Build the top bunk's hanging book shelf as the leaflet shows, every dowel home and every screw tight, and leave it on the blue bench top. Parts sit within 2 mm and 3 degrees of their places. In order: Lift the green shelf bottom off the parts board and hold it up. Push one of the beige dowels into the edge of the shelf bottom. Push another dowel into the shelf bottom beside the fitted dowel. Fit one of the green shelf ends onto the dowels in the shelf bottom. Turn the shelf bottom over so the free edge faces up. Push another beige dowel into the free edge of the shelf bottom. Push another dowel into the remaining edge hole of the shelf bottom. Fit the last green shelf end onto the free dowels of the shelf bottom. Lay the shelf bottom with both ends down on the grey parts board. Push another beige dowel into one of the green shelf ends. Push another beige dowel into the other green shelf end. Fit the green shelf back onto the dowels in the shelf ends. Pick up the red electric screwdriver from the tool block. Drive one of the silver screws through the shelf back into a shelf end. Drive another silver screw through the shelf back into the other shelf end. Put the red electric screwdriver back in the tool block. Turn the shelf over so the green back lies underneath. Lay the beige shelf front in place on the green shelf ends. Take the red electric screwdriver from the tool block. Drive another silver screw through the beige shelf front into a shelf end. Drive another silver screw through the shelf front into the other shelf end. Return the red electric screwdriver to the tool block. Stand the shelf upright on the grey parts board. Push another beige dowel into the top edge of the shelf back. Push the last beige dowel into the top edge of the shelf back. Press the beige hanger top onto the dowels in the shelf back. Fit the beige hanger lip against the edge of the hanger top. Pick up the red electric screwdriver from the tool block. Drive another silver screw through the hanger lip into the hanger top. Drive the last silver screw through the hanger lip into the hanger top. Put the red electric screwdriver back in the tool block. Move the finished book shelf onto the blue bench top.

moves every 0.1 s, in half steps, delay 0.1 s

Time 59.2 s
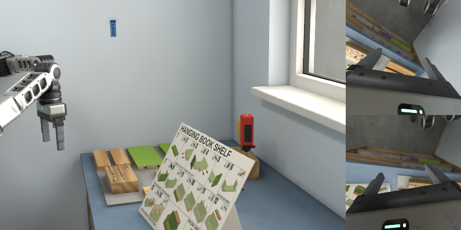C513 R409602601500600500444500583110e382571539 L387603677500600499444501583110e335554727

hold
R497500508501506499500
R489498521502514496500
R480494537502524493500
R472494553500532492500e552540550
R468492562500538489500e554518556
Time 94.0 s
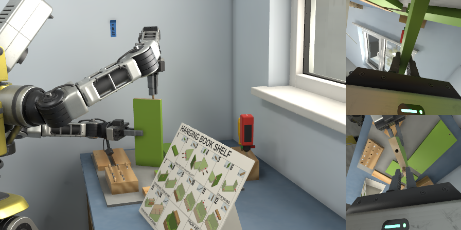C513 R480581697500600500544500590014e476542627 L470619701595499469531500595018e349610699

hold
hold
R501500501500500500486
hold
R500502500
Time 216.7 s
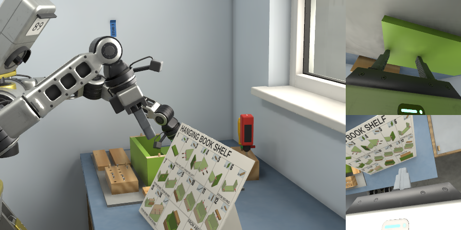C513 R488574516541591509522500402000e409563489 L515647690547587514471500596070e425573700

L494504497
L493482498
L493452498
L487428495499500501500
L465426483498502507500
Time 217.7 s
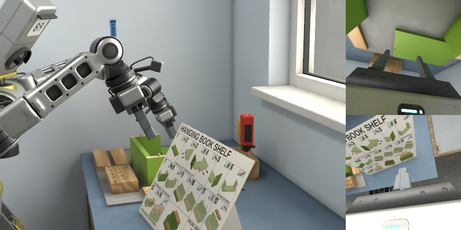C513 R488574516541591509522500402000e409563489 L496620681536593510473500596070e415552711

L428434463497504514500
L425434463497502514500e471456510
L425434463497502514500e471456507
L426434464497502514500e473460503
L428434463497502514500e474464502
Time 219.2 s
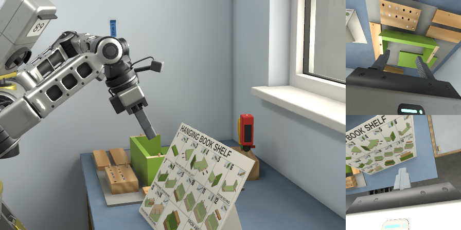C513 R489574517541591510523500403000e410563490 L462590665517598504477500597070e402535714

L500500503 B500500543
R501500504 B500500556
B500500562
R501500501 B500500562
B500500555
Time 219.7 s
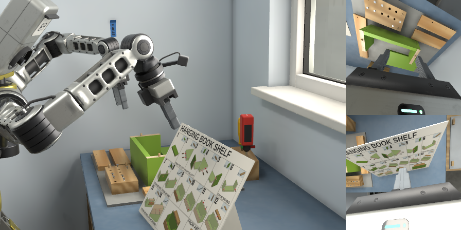C513 R505574546538591518542500409000e433563503 L449590685516598507458500591070e380535721

B500500543
R499500499 B500500526
hold
R499500496 L500500497
hold
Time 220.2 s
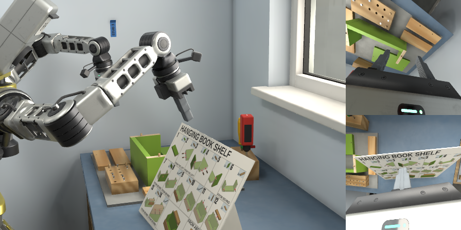C513 R510574558536591521550500413000e442563509 L442590693515598508450500587070e370535722

hold
hold
R500504500 L500504500
R500516500e500514500 L500514500e500516500
R500532500e500532500 L500532500e500532500
R500540500e501542501 L500542500e500542500
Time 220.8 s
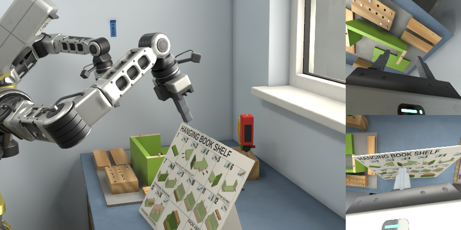C513 R510577558536591521550500413000e442567509 L442592692515598509450500587070e371538722

R500540500e501542501 L500540500e500542500
R500530500e501532501 L500530500e500532500
R500514500 Le500516500
L500502500
hold
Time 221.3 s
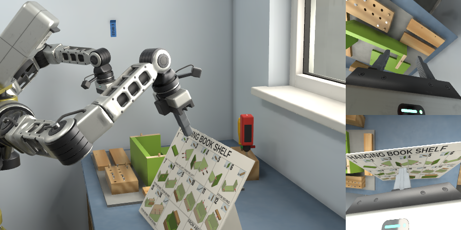C513 R510584558536591521550500413000e442574509 L442599692515598508450500587070e371545722

hold
hold
R503502527501502499500 L518512519502502496460
R506504560 L538526541503504489460
R509504590502504496500 L554540562506506483460
R510506605502504493500 L564544572509508481470e505530514
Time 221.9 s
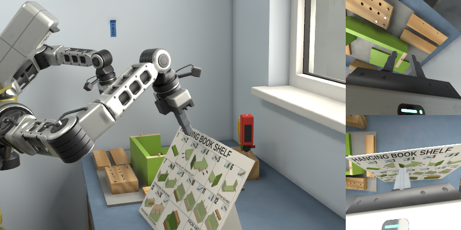C513 R511585566537590521549500413000e446570513 L448603698521597510452501588015e372549724

R510506611502504493500 L566546575508510479500e508532512
R509506614503504494500e536458554 L568546576508510479500e509536513
R509504614503504494500e536458560 L568548579509508478500e514540512
R510502611505504493500e536462565 L569546578509508478500e517542509
R510506611503506494500e535468574 L569546578509508478500e520546506
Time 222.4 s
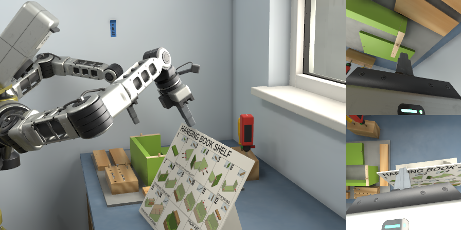C513 R513586597544588521545499411000e456560528 L465616719539591515459503591000e375559727

R511506612503506494500e533470581 L570546577509510478500e524548502
R511504612505504493500e529472585 L570546577509510478500e527550500
R510504611505504493500 L569544575509508478500e533554494
R511504609503504494500 L569544575509508478500e536562489
R511506609503504494500 L569544575508508479500e540568479
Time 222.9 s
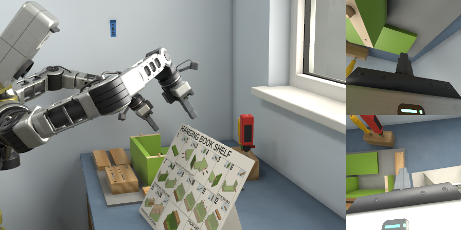C513 R516587627549585521540500408000e463552552 L484629739557580518467502595000e383573726

R510506608503504494500 L562544568506508480500e548570472
R508506604502504493500 L554540559508506482500
R510518599503504492500 L537544540506504486500
R510536597505504493500 L516548518
R508564580505506493500 L505534506
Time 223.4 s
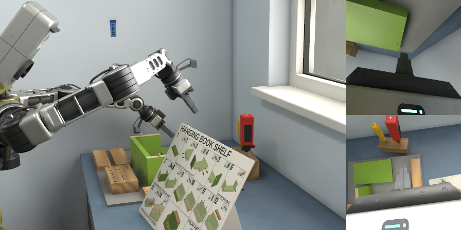C513 R519591655554581521536499407000e465553578 L497641754568571518473501596000e394590717

R506586560503506492500
R507600540503504492500
R504606528505504493500
R502608526505504493500
R502608526505504493500
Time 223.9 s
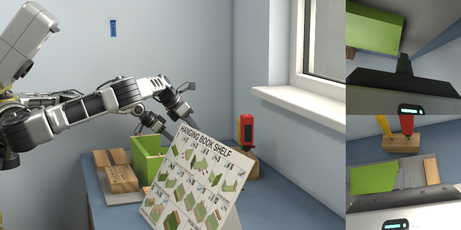C513 R520616668560577520532500405000e466566590 L497644754569570518473501596000e394591717

R503604524503504494500
R503598519502504496500e493546537
R502580511503502497500e495538527
R500560506e498534513
R500536500
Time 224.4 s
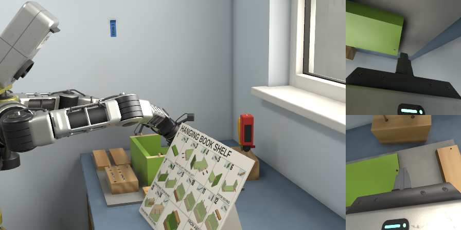C513 R521641674564574521529502404000e465578597 L497644754569570518473501596000e394591717

hold
R500500500
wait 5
L501500499
Le499516499
Le496524498
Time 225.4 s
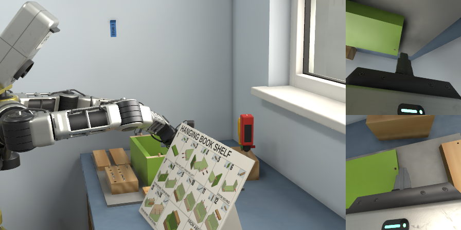C513 R521644674564574521529502404000e465579598 L498644754569570518473501596000e394593716

Le496522498
Le499520496
hold
Le500518494
Le500524492
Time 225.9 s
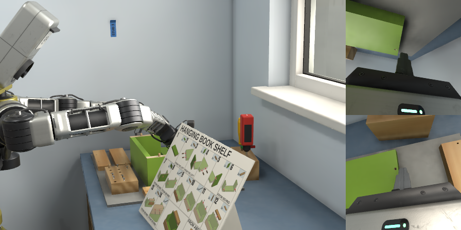C513 R521644674564574521529502404000e465579598 L497644754569570518473501596000e394598716

hold
Le503516492
L500500500e505520487
Le505520487
Le505516487
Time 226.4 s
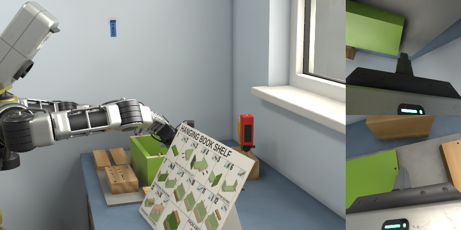C513 R521644674564574521529502404000e465579598 L497644754569570518473501596000e395603713

Le506516486
Le508514485
Le508512485
Le509510483
Le509508483
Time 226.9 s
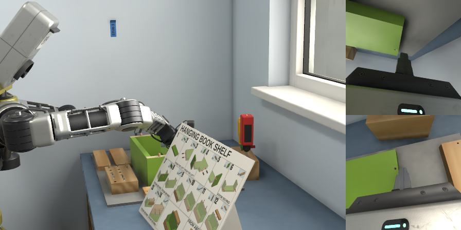C513 R521644674564574521529502404000e465579597 L497644754569570518473501596000e397606709

Le511508482
hold
Le506504489
hold
hold
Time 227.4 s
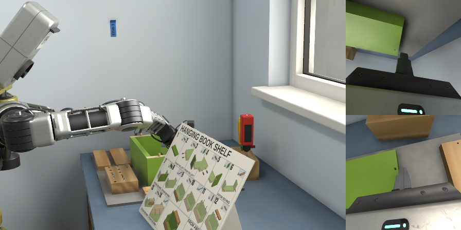C513 R521644674564574521529502404000e465579598 L497644754569570518473502596000e398608706

hold
R500514500 L503514500
R501528501 L504526499
R500530506499500499500 L504526496500502500500
R497520508 L505516493
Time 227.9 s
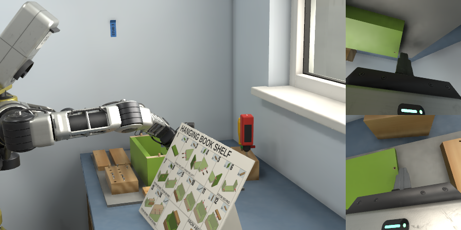C513 R521648674564574521529502404000e465582599 L498647754569570518473501596000e399607705

R495508513 L503508489
R495504513 L505504485
R494500517 L505502482
R492500524 L507502475
R487500531 L510502469
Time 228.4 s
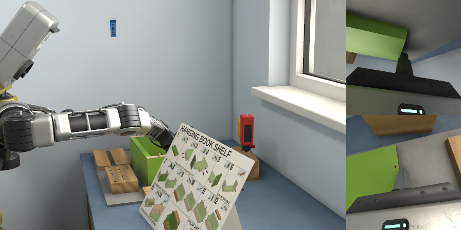C513 R521649676565574518528500404000e463584602 L498649752569570519473500596000e399610704

R483500538 L514502462
R480500537
R477498537 L514500462
R476488536 L516490464
R476476536508492503500 L516476464
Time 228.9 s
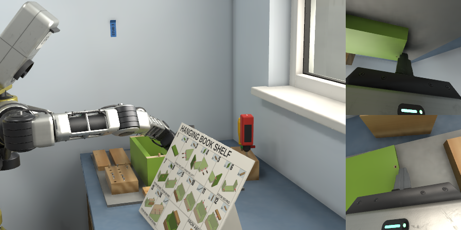C513 R522649676566574515526497403000e462584604 L498649752568570522471498596000e398611704

R479452536 L517454462
R479436536 L516438461
R479424536 L516428464
R477420537 L516424464
R476418536 L516420464
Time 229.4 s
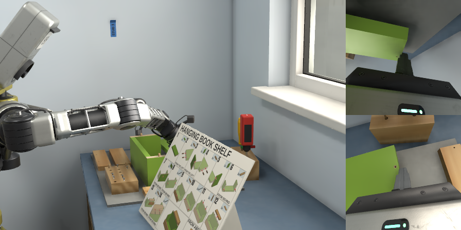C513 R522636676566574515526497403000e463576602 L498636752567571522471497596000e399608705

R476418536 L516418461
R476418533 L514418460
R472422529 L510422455492508494500
R457440510e501452475 L498442436
R445462491e508454455 L486462417
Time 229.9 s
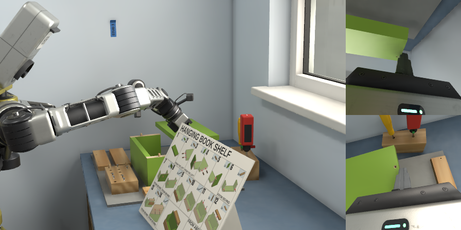C513 R521617675566574515525497403000e463565597 L497617751567570523470497595000e399604706

R439480478 L477482404
R437490473 L476492400
R436494472 L474498398
R436494472 L473498397
R436494472 L472500398
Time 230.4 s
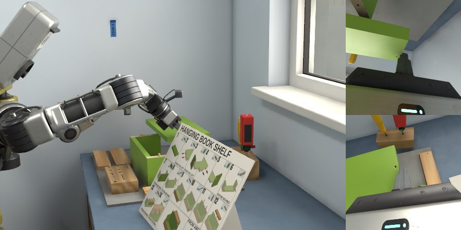C513 R510615660566574515525497403000e466558580 L486614736567571523470497595000e394619704

R437492473 L473500397
R439492472 L473498397
R440494473507492502500 L474498398490512495500
R447498484e497490467 L480502410
R458498498508490503500e497492479 L488506422
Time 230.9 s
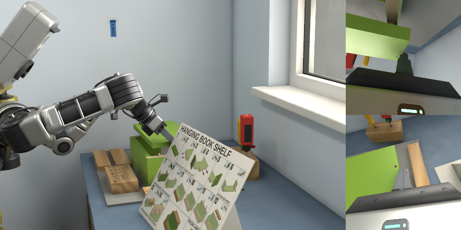C513 R498616644566574514525496403000e467556566 L475615720567571524469497595000e389629699

R471496513 L500504438
L509498451492512494500
hold
hold
hold
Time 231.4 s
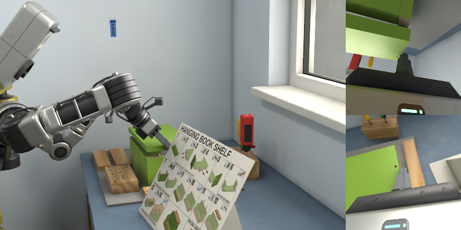C513 R496617641566574514525496403000e466556564 L473617717567571524469498595000e388631698

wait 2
R482498530510492502500 L515500457
R480504529 L516506455493514495500
R480506529511492503500 L515508454
R483502532 L513506455
R484500533 L513504458
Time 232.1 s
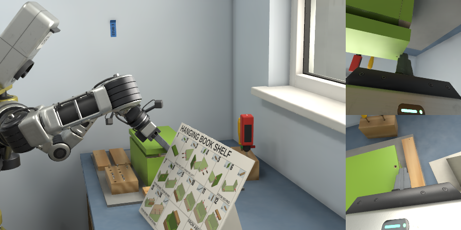C513 R496620640565574514524497403000e467557564 L473619716567571523470497595000e387632698

R484500533 L513506458
R484504533 L513512458
R484508533 L513514458
R484514533 L512520457
R484518533 L512522457
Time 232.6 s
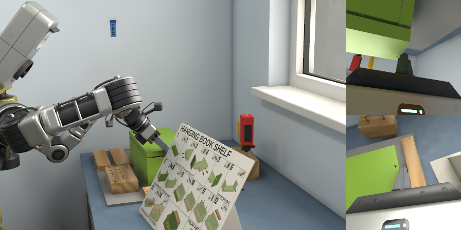C513 R496621640566573515524497403000e467558564 L473620716568569524470497595000e385633697

L513522458
R484512533 L513518458
R484500533 L513506458
R484490533 L513494458
R484486533 L513492458
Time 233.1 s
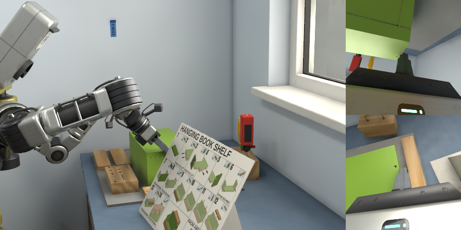C513 R496622640566574514524497403000e467558564 L473621716568570524470497595000e385633697

hold
L512492457
hold
hold
hold
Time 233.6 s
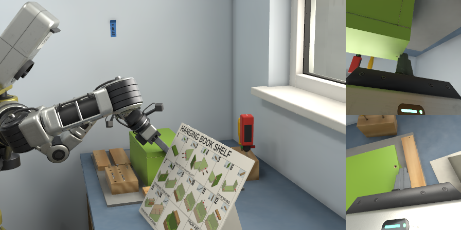C513 R496622640565575514524497403000e467558564 L473621716567570523470497595000e386633697

hold
hold
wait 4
R489488518 L508494471
R494488503e497496476 L503496486490510495500
R499478499508490500500 L497496500
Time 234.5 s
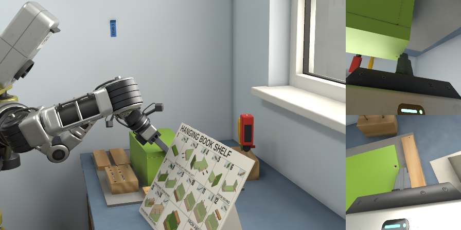C513 R496622640565575516526498403000e467558562 L474621716568570522472498596000e385633698

R499468499 L494492511494504497500
R487468507 L493476510
R474478516 L495468494
R461490525 L490476474
R456500527 L483490461
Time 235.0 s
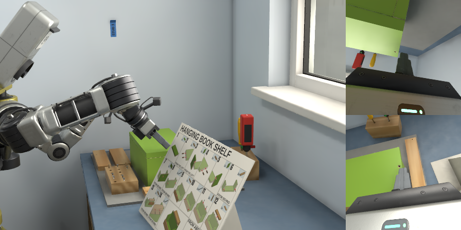C513 R492615642564574520529501404000e466555562 L472616716569570518474501596000e386631699

R468514518 L480502458
R483522508 L482506460
R492528500e502506511 L488516473
R496530498 L495522488
R496540496 L497528497
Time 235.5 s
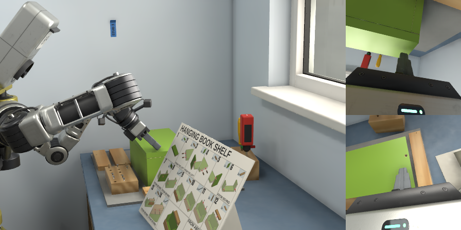C513 R486618645565573521529501404000e467556567 L468617707569570518474501596000e384635695

R495550494 L500530500
R495552494 L501538501
L501546501
R497542497 L501548501
R500532500
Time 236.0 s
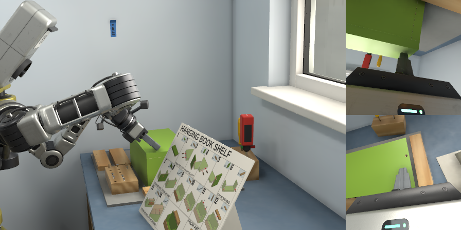C513 R486618645568570523529502404000e467556567 L467619706573565519474501596000e381638694

R501522501 L503538503
R503514503 L504528504
L504520504
R503512500 L505512506
L504510504
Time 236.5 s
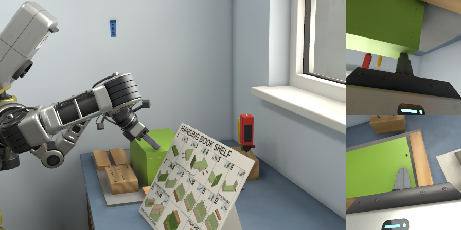C513 R486618645565573521529501404000e467556567 L467619706571568519474501596000e383637695

hold
hold
hold
R503512500
hold
R503502500 L501500501
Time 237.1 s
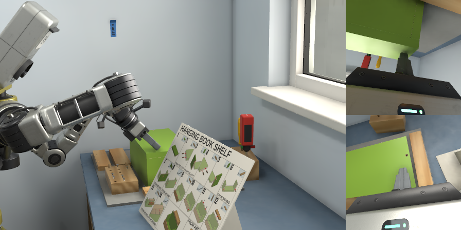C513 R486619645565573521529501404000e467556567 L468619707570569518474501596000e383636695

R503480500 L501478501
R503458500e491476490 L503456500
R500448500e488470490 L500448500
R500460500 L500460500
L500482500
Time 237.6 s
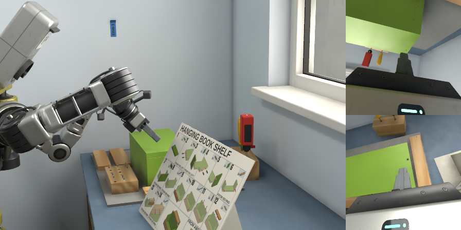C513 R486610645564574520529501404000e465551565 L468610707569570518474501596000e389630697

L500496500
R500500500
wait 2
R500498500 L500498500
R500488500e500488500 L500490500e499488501
R500474500e500472500 L500474500e499472501
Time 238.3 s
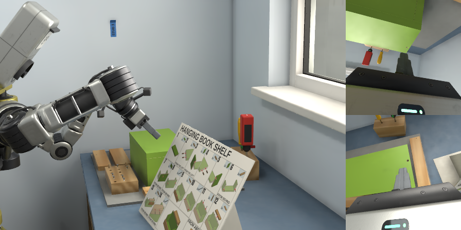C513 R486609645564574520529501404000e464550565 L468609707569570518474501596000e389629697

R500460500e500460500 L500460500e499460501
R500452500e499456499 L500452500e504454502
R500452500e499458499 L500452500e504454502
R500456500e499458499 L500454500e503456500
R500460500e500458500 L500458500e500458500
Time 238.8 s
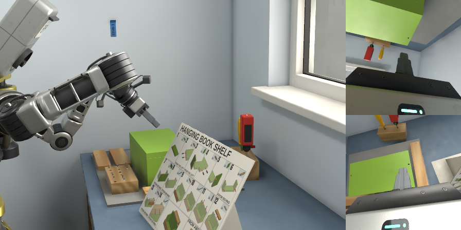C513 R486597645564574520529501404000e464539565 L468597707569570518474501596000e390617697

R500460500e500460500 L500460500e499460499
R500462500e501460501 L500462500e497460500
R500460500e500458500 L500460500e497460500
R500458500e500458500 L500458500e500458500
R500458500e500458500 L500458500e500458500
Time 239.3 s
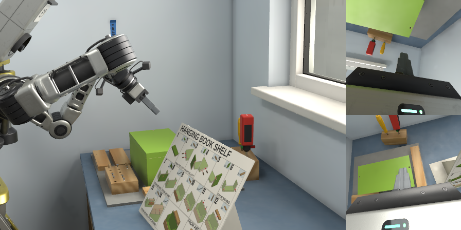C513 R486585645564574520529501404000e464527565 L468586707569570518474501596000e390606697

R500460500e500460500 L500460500e499460499
R500468500e501462501 L500468500e496466498
R500482500e503474503 L500482500e493478498
hold
hold
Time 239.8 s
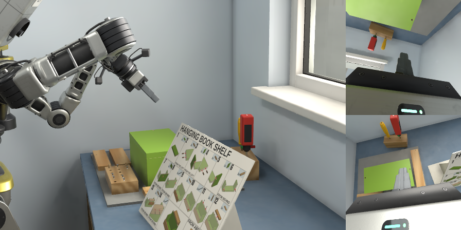C513 R486577645564574520529501404000e465519565 L468578707569570518474501596000e389598697

hold
hold
hold
B500500503
B500500513
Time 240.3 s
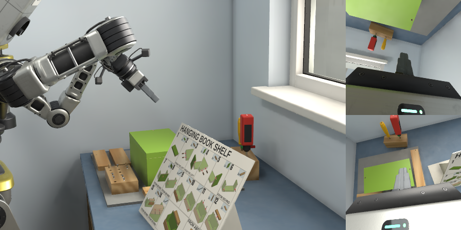C513 R486578645564574520529501404000e465520566 L468578707569570518474501596000e389598697

B500500529
R497500503 L499500501 B500500545
L497500503 B500500557
L497500503 B500500565
R500500503 B500500569
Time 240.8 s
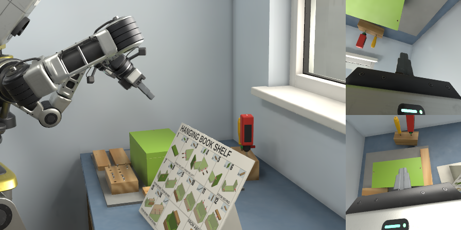C513 R479578664560574530543501410000e471520585 L452578722566570528460501591000e373599701

L499500501500498500500 B500500569
B500500564
B500500556
L501500499 B500500544
R503500497 B500500529
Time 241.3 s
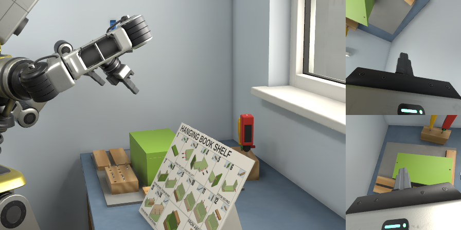C513 R463578691552574543563501422000e473520611 L423578741557570543439501579000e352599702

L504500499 B500500513
R502500496 L506498497500502500500
hold
R500498500 L500500500
hold
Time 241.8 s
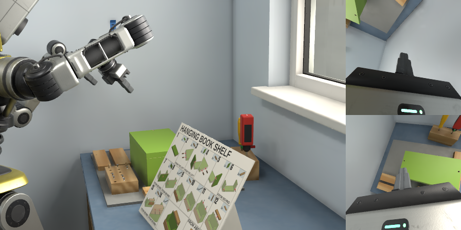C513 R460578694550574545566501425000e474520613 L419578743556570545437502577000e351598702

hold
hold
R526504493501502499540
R553510487502506496540 L500500500
R580516478502508496540
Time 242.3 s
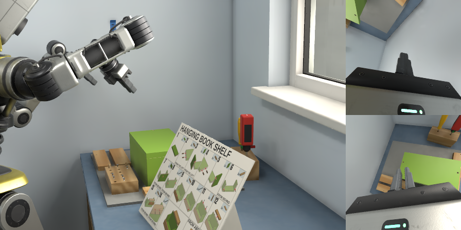C513 R466578693552573544564501424039e475521610 L418578743556570545436502577000e350598702

R596516474503510494540
R602518472503512494500e522520447
R602518472503512494500e518518451
R600516473505510493500e515520454
R602518472505510493500
